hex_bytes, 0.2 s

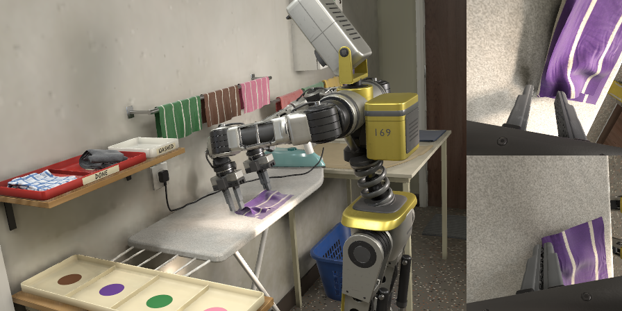R 68 605 1928, 23 96 -14, 81 -27 -52, 2. L -50 606 1744, 22 96 -15, 82 -26 -51, 30. Base. Camera 1513, -2 24 97, 99 10 0

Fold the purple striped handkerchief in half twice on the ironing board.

81B7EE75889A7F5801BAB7E57D775C89A7F1817BA9800800800
